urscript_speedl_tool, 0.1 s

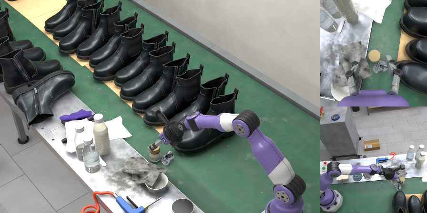R -62 1322 1347, -47 79 39, 64 0 77, 58. Camera 1402, -2 65 76, 100 4 0

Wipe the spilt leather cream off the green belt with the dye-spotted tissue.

speedl(in_tool([-0.002, 0.001, 0.035, 0.00, 0.00, 0.00]), a=5)
rq_move(74)
